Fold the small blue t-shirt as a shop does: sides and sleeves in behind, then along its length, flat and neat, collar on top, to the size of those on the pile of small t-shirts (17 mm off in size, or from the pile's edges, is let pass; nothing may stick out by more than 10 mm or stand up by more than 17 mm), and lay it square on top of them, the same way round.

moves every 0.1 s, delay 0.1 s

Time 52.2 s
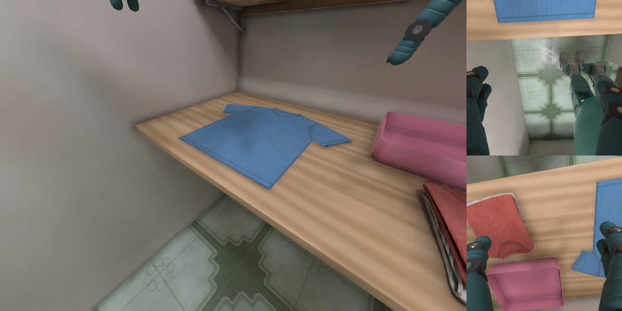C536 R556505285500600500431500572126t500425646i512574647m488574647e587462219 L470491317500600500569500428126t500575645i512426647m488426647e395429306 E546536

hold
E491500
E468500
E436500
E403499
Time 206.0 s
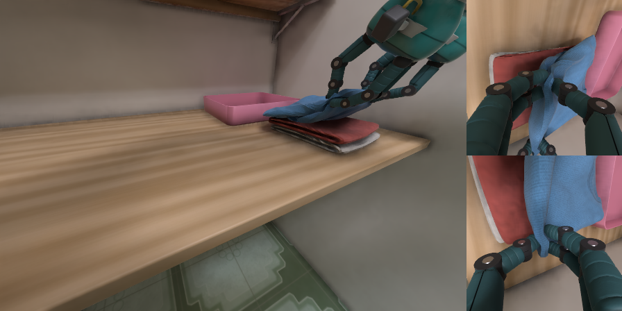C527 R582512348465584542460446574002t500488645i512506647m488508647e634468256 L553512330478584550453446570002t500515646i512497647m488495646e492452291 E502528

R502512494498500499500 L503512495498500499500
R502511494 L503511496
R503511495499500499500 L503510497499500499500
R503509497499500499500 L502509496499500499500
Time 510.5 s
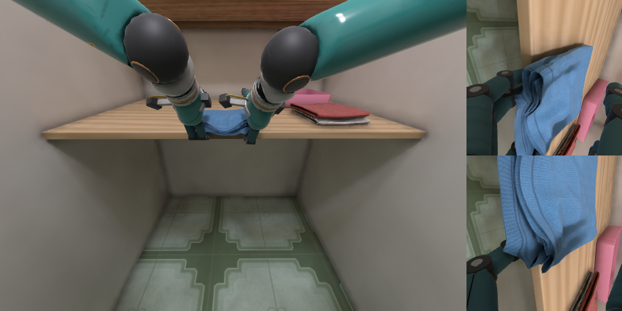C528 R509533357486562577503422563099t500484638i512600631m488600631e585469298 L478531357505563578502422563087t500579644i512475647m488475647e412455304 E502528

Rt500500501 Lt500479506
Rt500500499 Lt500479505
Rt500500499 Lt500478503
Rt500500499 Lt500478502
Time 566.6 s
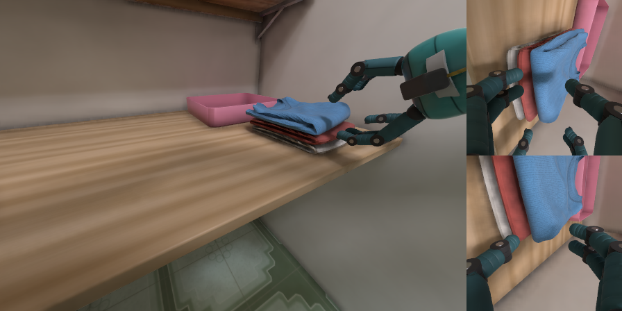C528 R577516340449555566469417546060t500461645i512538647m488538647e640454242 L552518319465555576469417546050t500534646i512467647m488467647e509446271 E502528

R496506504 L498505503
R496505504501500501500 L498504504501500501500
R497503504 L497503504
R499502502 L498503502
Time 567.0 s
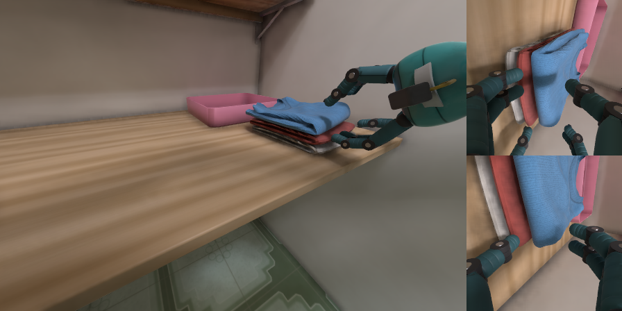C528 R575519342448553567470415544060t500461645i512538647m488538647e640456244 L551520321464553577470415544050t500534646i512467647m488467647e510448271 E502528

hold
hold
hold
R499500502 L499500501
R498500503 L498500503499500499500
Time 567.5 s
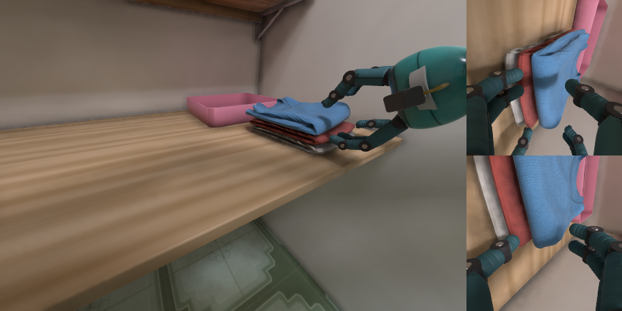C528 R575519342448553567470415544060t500461645i512538647m488538647e640457244 L551521321464553577470415544050t500534646i512467647m488467647e510448271 E502528

R496500505 L497500505498500498500
R496500506499500499500 L497500504497500498500
R496500506 L497499505497500498500
R494500506 L496499505497500498500
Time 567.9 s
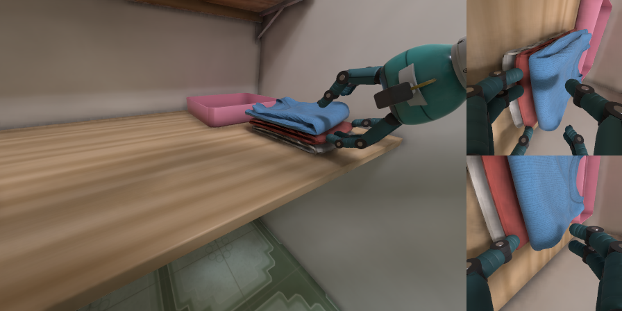C528 R573519344448554566470416545060t500461645i512538647m488538647e639458246 L549521323466556575468418547050t500534646i512467647m488467647e508447273 E502528

R494500506 L496499506
R495499506e497498509 L496499506498500499500
R495500506 L496500506
R494500506 L496499506
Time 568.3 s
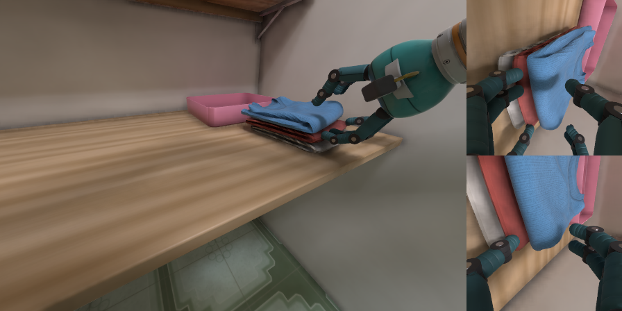C528 R571518347448554566470416545060t500461645i512538647m488538647e638458249 L548520326467559573466420550050t500534646i512467647m488467647e505445276 E502528

R495500505 L497500505
R497500504 L498501504
R498500502
hold
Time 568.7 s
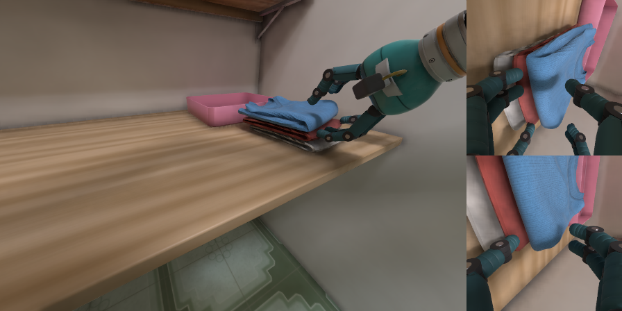C528 R569518349448554566470416545060t500461645i512538647m488538647e637459252 L547520328467559573466420550050t500534646i512467647m488467647e504445277 E502528

L500500501
hold
L500500500
R501499499499500500500 L501499498499500500500
R502498497 L502499496499500499500i500501500
